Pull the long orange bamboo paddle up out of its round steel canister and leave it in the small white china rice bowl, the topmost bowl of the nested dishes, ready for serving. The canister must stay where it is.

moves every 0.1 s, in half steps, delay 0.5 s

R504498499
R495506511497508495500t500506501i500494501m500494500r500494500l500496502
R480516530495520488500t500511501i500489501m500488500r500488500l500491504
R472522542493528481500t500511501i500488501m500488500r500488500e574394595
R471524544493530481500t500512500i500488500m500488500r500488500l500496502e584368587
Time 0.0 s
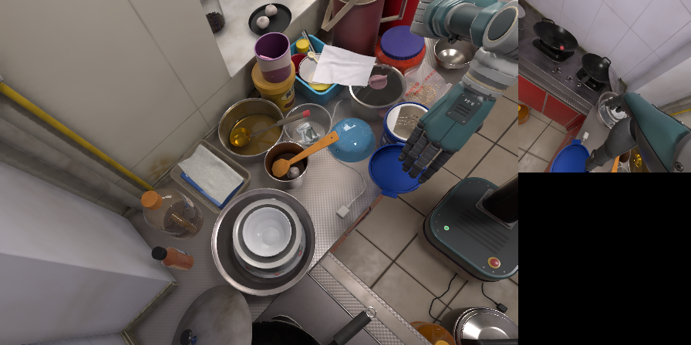C565 R557642310501600500429500430096t515488623i521606624m504606625r487607622l472604602e575641395

R472522542491532481500t500512500i500489500m500488500r500488500l501494503
R471522540491532481500t500505500i500499500m500499500r500495500l501493503
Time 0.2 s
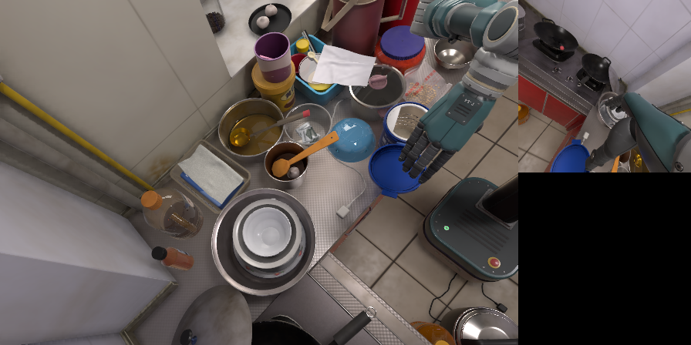C565 R557642310501600499429500430096t515488623i521605624m504606625r487606622l472604602e575641395

R471522538491532479500t501519499i500491500m500495500r500496500l500491502
R473522538491534479500t500503500i500497500l500494501
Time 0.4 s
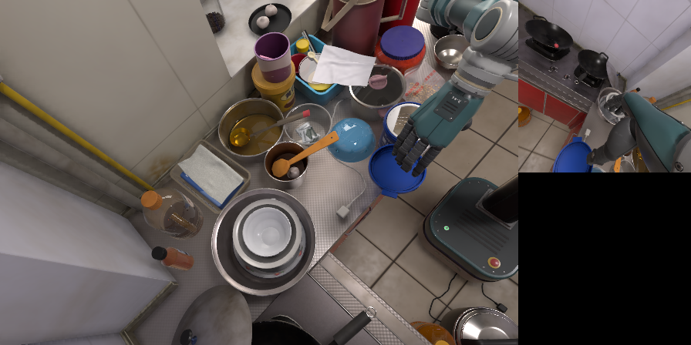C565 R554645314507600497423503436085t515497624i521596626m504597625r488597622l472598605e578638401

R475522539491534481500t500512499i500493499m500494499
R477520537491532481500t499494500i500501500m500499500r500499500
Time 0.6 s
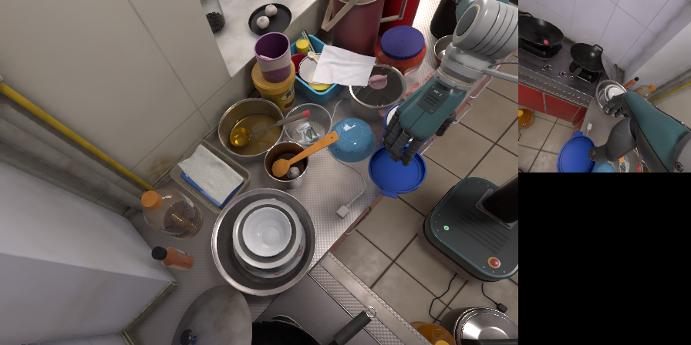C565 R552648319513599494417508445071t515504624i521589626m504590625r488590622l472596606e587624410

R478520535491532479500i500502500
R478520535493532479500t500493500
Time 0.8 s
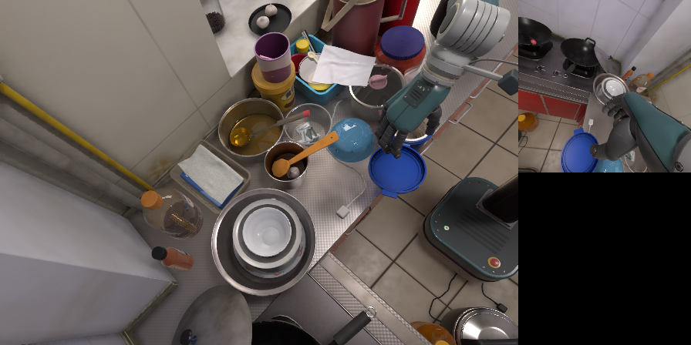C565 R548650323520597488412513455064t515508624i521587626m504588625r488586622l473590609e592616414

R478522535493532479500
R478522535493532481500
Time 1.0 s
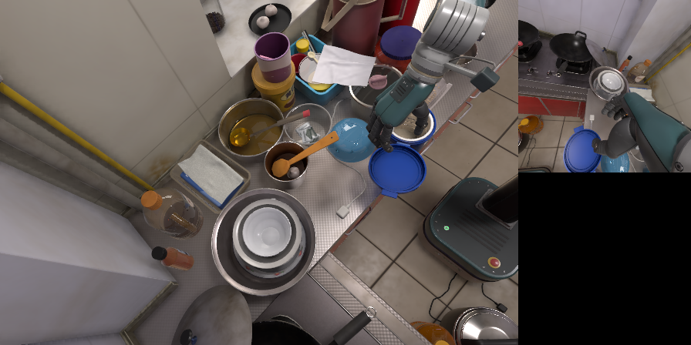C565 R545652327526595482408519466052t515516624i521582626m504584625r488584622l472586609e595613416

R480522534491532481500
R481520532491532479500
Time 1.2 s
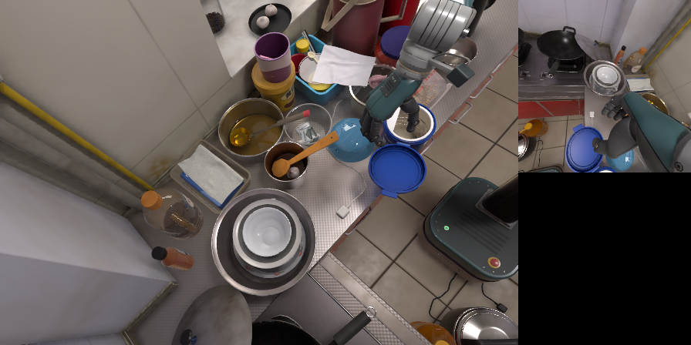C565 R543654330530592476406525476051t515515624i521581625m504583625r488584622l472586609e598611417

R481520532493532479500
R480522534493532479500
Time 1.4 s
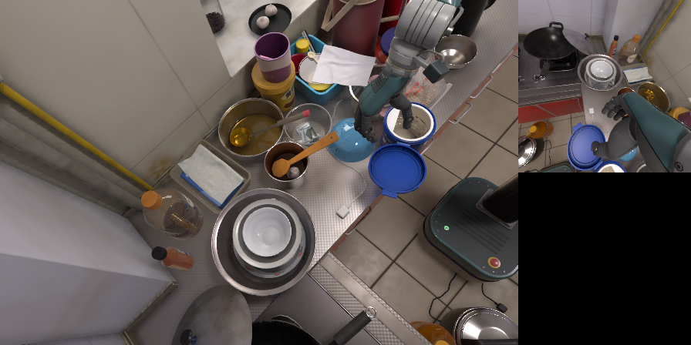C565 R540657334534589469406532487057t515511624i521583626m504583625r488584622l472586609e599610417

R480522534493532481500
R483524533491532481500
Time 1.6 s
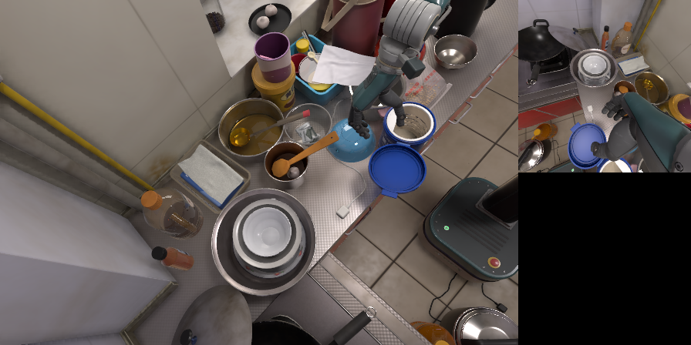C565 R537659338537585462408538497057t515511624i521583625m504583625r488584622l472586609e600609418

R483524531491532479500
R483524533491532479500
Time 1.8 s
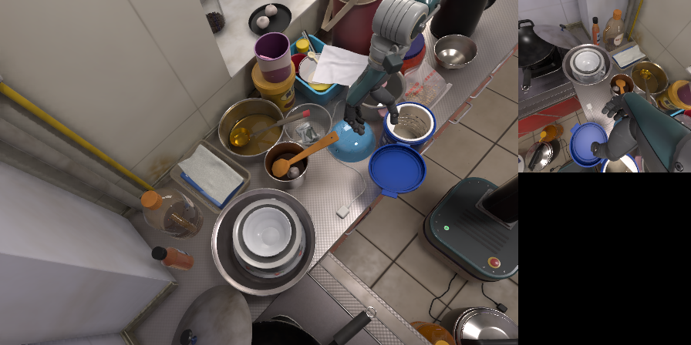C565 R535661341538581455411546506057t515511624i521583625m504583625r488584622l472586609e600609418

R483524531493532479500
R485526531493532479500
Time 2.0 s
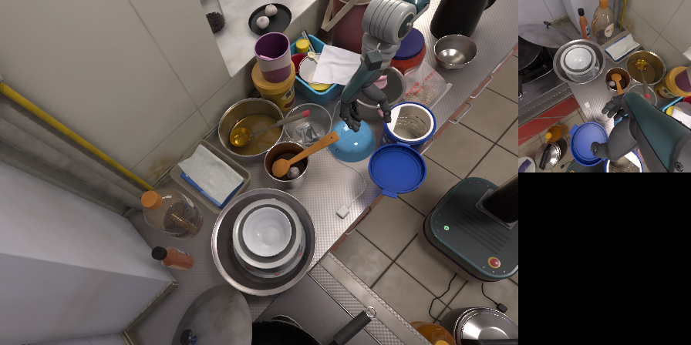C565 R533663344539576448416553515057t515511624i521583625m504583625r488584622l472586609e600609418

R485526531493532479500
R483526531491532481500
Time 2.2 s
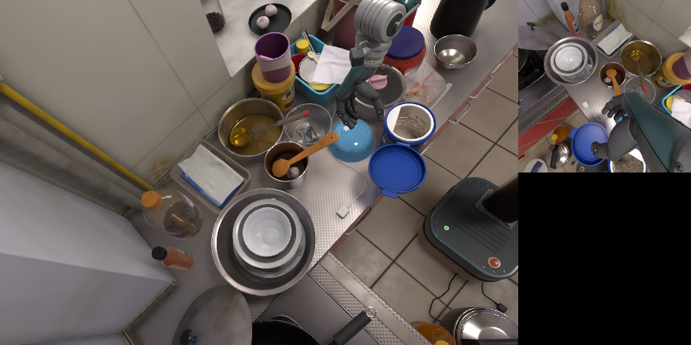C565 R530666347538572441423559523057t515511624i521583625m504583625r488584622l472586609e600609418

R483528531491532481500
R485530531493532479500
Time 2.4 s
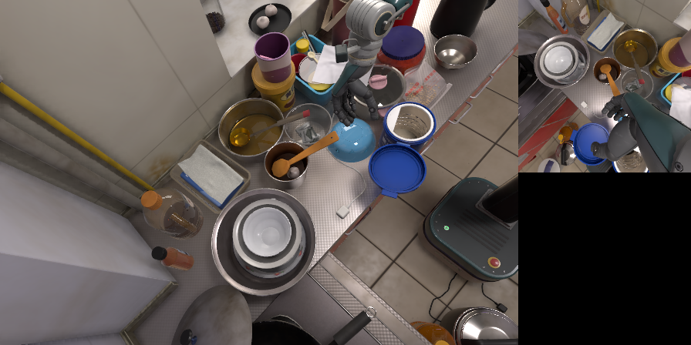C565 R528668351536567435431566529057t515511624i521583625m504583625r488584622l472586609e600609418

R485530531493532479500
R484532529491532479500
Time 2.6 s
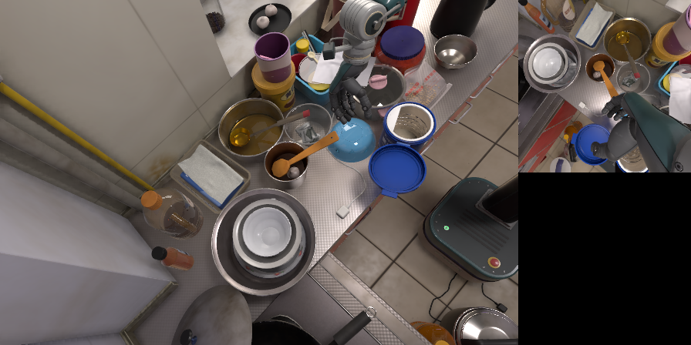C565 R526671354533562429440572535057t515511624i521583625m504583625r488584622l472586609e599610418

R484534529491532479500
R486536529493532479500
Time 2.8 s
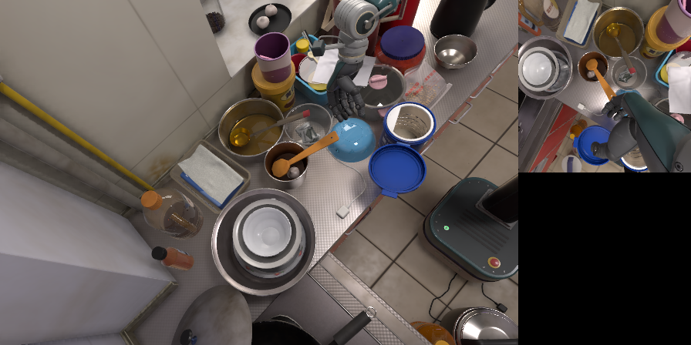C565 R524674357528557423450577539057t515511624i521583625m504583625r488584622l472586609e599610417

R488538530493532479500
R486540529491532481500
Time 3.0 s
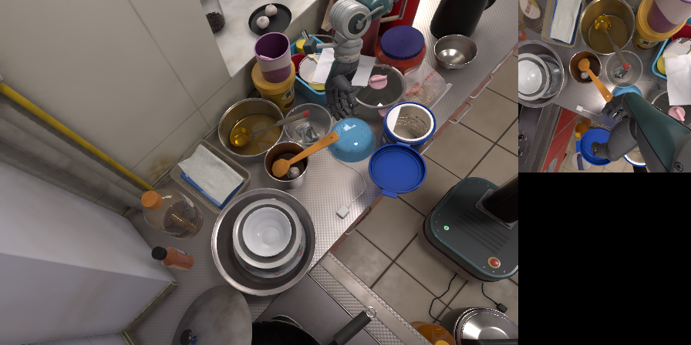C565 R521677360524553419461582543057t515511624i521583625m504583625r488584622l472586609e598612417

R486544527491532481500
R486548527493532479500
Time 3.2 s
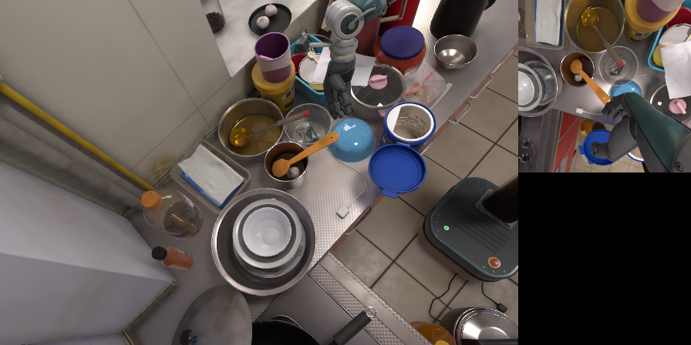C565 R519680363518549414473586543057t515511624i521583625m504583625r488584622l472586609e597613417

R489550524495528482500
R490550520495520488500
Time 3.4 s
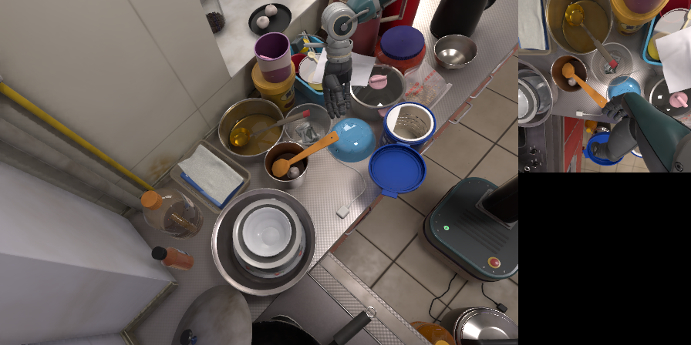C565 R517684366511546412485589544057t515511624i521583625m504583625r488584622l472586609e595615416

R494536515498512493500
R500516506
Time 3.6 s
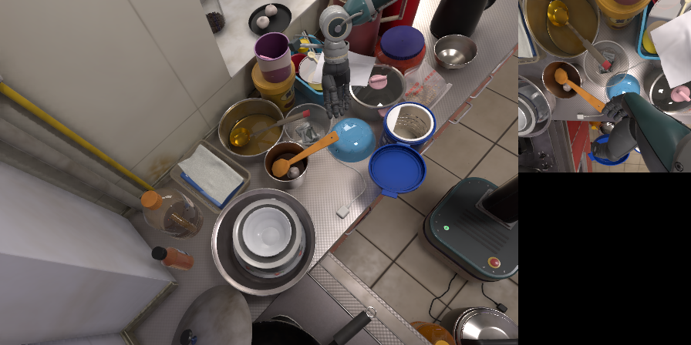C565 R515689370503542409496591542057t515511624i521583625m504583625r488584622l472586609e594617415

hold
R504498499
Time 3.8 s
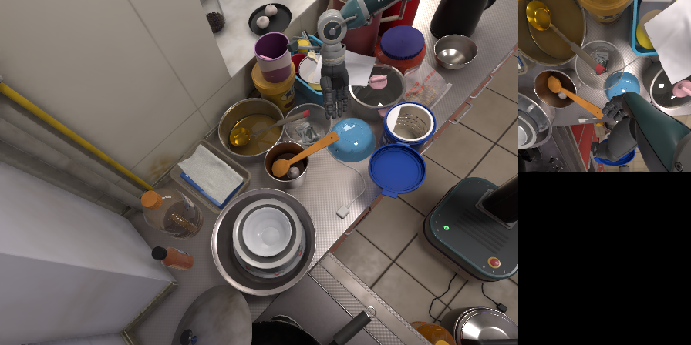C565 R513694372496539408508592539057t515511624i521583625m504583625r488584622l472586609e592620414

Rt500501500m500499500
R501508496t500506500i500495500m500495500r500495500l500496500
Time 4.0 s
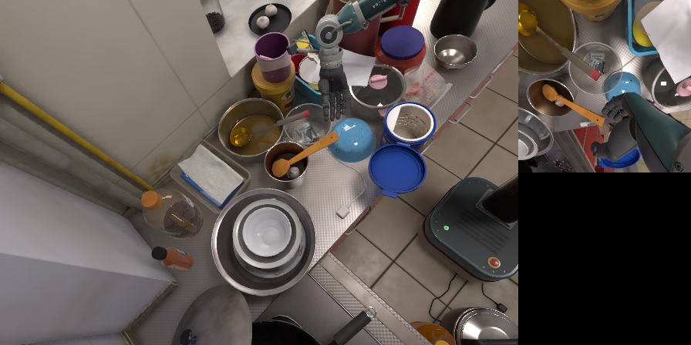C565 R511699374492538408514592537057t515511624i521583625m504583625r488584622l472586609e590623413

R498522493
R496534491500502500500t500505500i500495500m500495500r500495500l500496500
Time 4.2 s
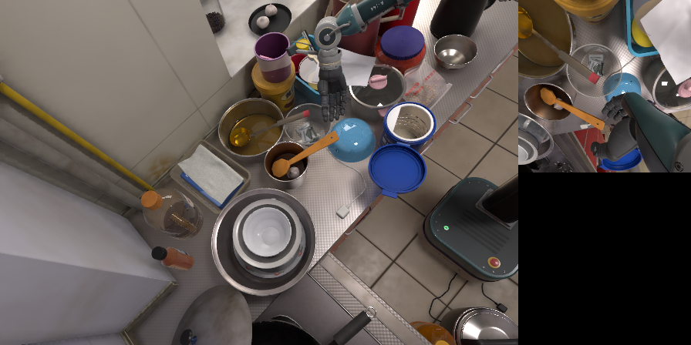C565 R511700375491538408515592537057t515511624i521583625m504583625r488584622l472586609e589624413

R495542486t500504500i500495500m500495500r500495500l500496500
R496542478498502499500t500504500i500495500m500495500r500495500l500496500
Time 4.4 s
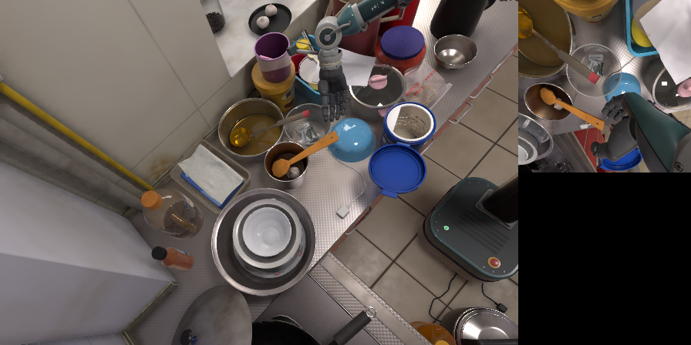C565 R511700375491538408515592537057t515511624i521583625m504583625r488584622l472586609e589624413

R496536470i500495500m500495500r500495500l500496500
R497528464499502502500t500503500i500494500m500495500r500495500l500496500
